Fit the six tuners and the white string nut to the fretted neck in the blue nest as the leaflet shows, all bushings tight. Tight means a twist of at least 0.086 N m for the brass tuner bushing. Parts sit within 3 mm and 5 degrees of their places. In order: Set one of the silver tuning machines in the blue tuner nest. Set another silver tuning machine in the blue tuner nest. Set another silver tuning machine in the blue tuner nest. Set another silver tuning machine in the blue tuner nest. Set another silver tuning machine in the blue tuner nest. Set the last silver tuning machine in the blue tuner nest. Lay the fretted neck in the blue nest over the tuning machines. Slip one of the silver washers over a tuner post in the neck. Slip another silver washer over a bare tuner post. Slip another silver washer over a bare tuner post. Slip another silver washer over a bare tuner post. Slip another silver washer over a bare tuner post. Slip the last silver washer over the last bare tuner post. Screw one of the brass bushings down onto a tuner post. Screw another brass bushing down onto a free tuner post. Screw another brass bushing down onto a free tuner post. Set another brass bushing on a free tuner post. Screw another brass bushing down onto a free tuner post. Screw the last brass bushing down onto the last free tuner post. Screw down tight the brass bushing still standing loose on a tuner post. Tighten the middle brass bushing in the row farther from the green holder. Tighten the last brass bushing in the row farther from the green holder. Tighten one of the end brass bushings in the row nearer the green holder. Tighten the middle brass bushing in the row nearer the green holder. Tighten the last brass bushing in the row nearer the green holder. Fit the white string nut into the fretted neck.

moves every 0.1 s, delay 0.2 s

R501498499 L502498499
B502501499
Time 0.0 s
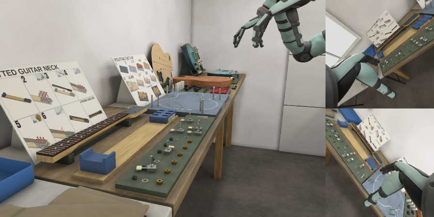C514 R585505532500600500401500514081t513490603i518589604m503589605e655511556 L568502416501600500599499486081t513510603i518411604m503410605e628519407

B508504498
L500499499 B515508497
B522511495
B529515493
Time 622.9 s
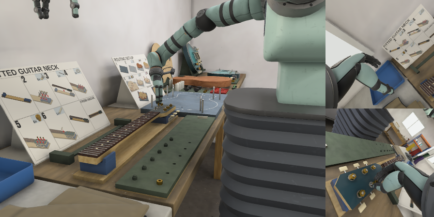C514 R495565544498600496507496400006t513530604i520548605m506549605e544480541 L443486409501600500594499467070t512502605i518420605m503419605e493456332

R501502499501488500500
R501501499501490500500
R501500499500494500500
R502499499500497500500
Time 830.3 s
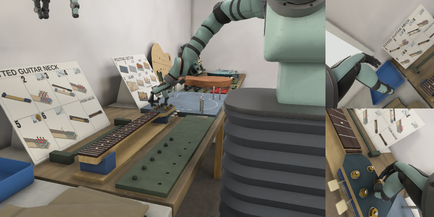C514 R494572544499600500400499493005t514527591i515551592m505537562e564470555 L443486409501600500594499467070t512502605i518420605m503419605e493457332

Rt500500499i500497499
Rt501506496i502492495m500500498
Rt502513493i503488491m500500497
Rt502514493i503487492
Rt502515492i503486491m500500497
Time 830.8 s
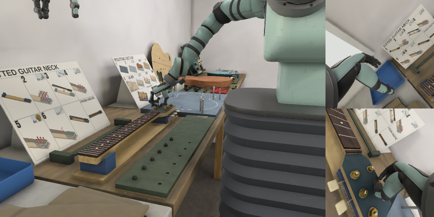C514 R494572544499600500400499493003t515527590i515548591m506537561e564470555 L443486409501600500594499467070t512502605i518420605m503419605e493457332

hold
Rm500500497
Ri503485491
hold
R501499500500502500500m500500498
R501499500500506500500
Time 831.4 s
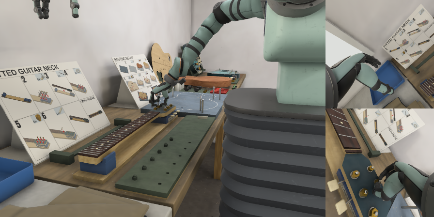C514 R494572544499600500400499493003t515527590i516548592m506537556e564470555 L443486409501600500594499467070t512502605i518420605m503419605e493457332

R501499500500511500500
R501499500500514500500m500500498
R502499500500516500500
R502499500500516500500
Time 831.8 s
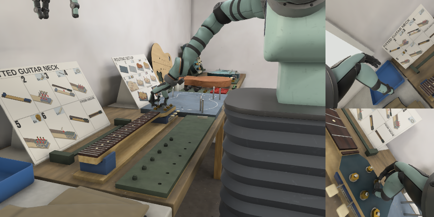C514 R494571544499600500400499508003t514527590i516548592m506537555e565471555 L443486408501600500594499467070t512502605i518420605m503419605e493457332

R502499500500516500500
R502499500500516500500
R502499500500516500500
R502499499500516500500
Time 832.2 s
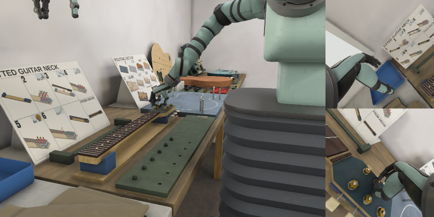C514 R494571544499600500406500535003t514527590i516548592m506537553e565473555 L443486408501600500594499467070t512502605i518420605m503419605e493457332

R502499499500517500500
R502499499500516500500
R502499499500514500500
R502499499500512500500
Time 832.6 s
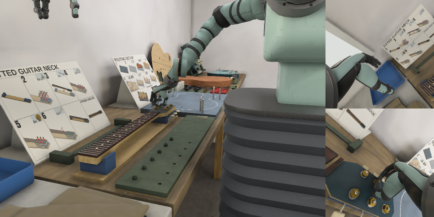C514 R495571544499600500417500555003t514527590i516548592m506537553e564475554 L443486409501600500594499467070t512502605i518420605m503419605e493457332

R502499500500508500500
R502499500500504500500
hold
hold
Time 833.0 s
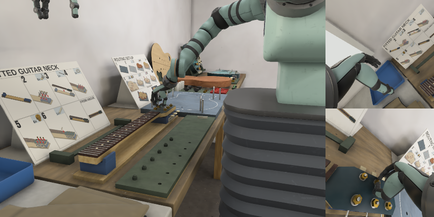C514 R495571544499600500424500565003t514527590i516548592m506537553e562476554 L443486408501600500594499467070t512502605i518420605m503419605e493457332

R502499499500503500500
R502499499500507500500
R502499500500510500500
R502499500500513500500
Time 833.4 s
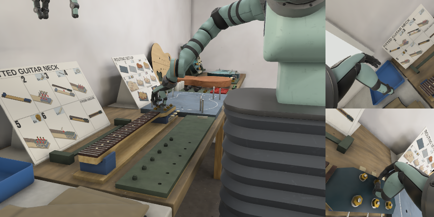C514 R495571544499600500428500570003t514527590i516548592m506537553e562477553 L443486409501600500594499467070t512502605i518420605m503419605e493457332

R502499499500514500500
R502499499500514500500
R502499499500514500500e490502495
R502499499500513500500e490502495
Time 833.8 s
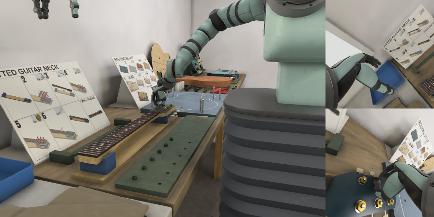C514 R495571545499600500444500583003t514527590i516548592m506537553e559478552 L443486408501600500594499467070t512502605i518420605m503419605e493457332

R502499499500513500500e491503495
R502499499500514500500e491503494
R502499499500514500500e491503494
R502499499500513500500
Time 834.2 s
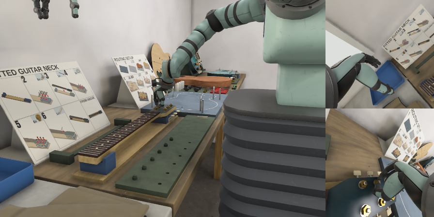C514 R495571545499600500462500593003t513527590i516548592m506537553e555479550 L443486409501600500594499467070t512502605i518420605m503419605e493457332

R502499499500512500500
R502499499500509500500
R502499499500505500500
hold
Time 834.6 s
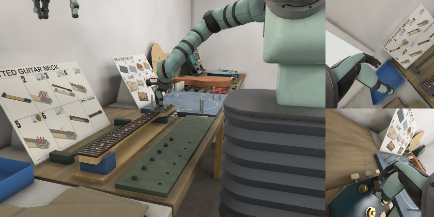C514 R495571545500600500479500598003t513528590i516548592m506537553e552480548 L443486408501600500594499467070t512502605i518420605m503419605e493457332

hold
R502499499500504501500
R502499499500507501500
R502499499499510500500t505515492m500501499
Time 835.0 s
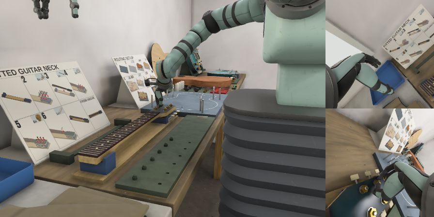C514 R495571545499600501483499598003t513528590i516548592m506537553e552480547 L443486409501600500594499467070t512502605i518420605m503419605e493457332

R502499499499512500500
R502499499500513500500
R502499498500512500500
R502499498500510500500
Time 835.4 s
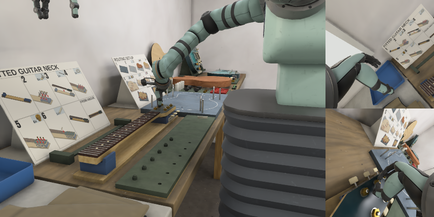C514 R496571545500600500502500600003t514528590i516548592m506538553e549481545 L443486409501600500594499467070t512502605i518420605m503419605e493457332

R502499499500509500500
hold
hold
hold
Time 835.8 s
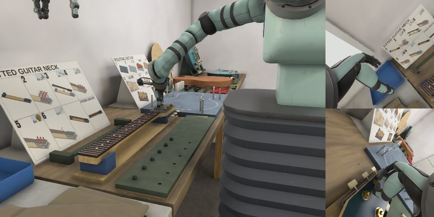C514 R496571544500600501511499599003t513528590i516549592m506538552e548482544 L443486409501600500594499467070t512502605i518420605m503419605e493457332

Rt504511494i502489493
Rt501504498i500496498
Rt500499500i500501500
Rt500499500
Rt500497500i500502500
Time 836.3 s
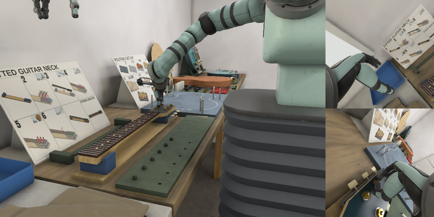C514 R496571544500600501511499599004t513527590i515549592m506538552e548482544 L443486409501600500594499467070t512502605i518420605m503419605e493457332

Ri500502500
hold
Rt500501500i500501500
R501499500t500501500
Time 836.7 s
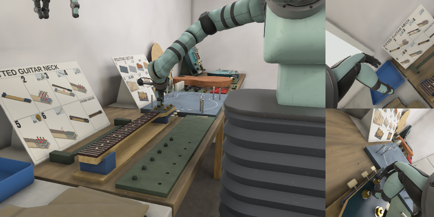C514 R496572544500600500512500599007t513525590i515551592m506538552e548482544 L443486408501600500594499467070t512502605i518420605m503419605e493457332

Rt501501500i500501499m500499504
Rt501501500m500500505
Rm500500505
Rm500500505
R501499500500499500500i499501500m500499504
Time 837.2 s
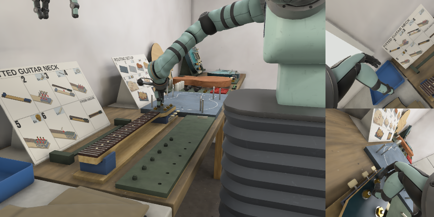C514 R496572544500600500511500599006t514526590i515552592m506538556e548482544 L443486408501600500594499467070t512502605i518420605m503419605e493457332

R501499500500492500500m500499504
R500498500500482501500
R500498500500472501500
R501499501500466500500e517493512
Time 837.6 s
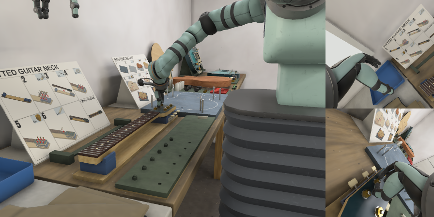C514 R496572544500600500502500600006t514526590i515553592m506537561e550482546 L443486408501600500594499467070t512502605i518420605m503419605e493457332

R501499501500463500500
R500498500500462500500
R501499500499462500500
R500499501499462501500e518491510
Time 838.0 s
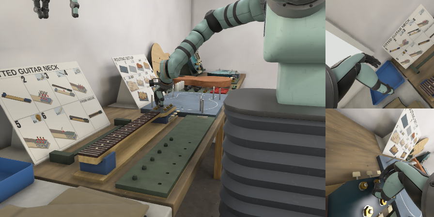C514 R495572544500600501452499588006t514526590i515553592m506537562e558479551 L443486408501600500594499467070t512502605i518420605m503419605e493457332

R500499501500462501500t501500500
R500498500500463501500
R500498500499463500500
R500498500499462500500
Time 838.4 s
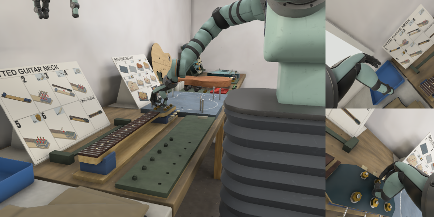C514 R495572544500600501412499547006t515526590i515553592m506537562e565475555 L443486409501600500594499467070t512502605i518420605m503419605e493457332

R500498499499462501500
R500498499499462501500t499500500
R500498500500462500500
R500498500500464500500
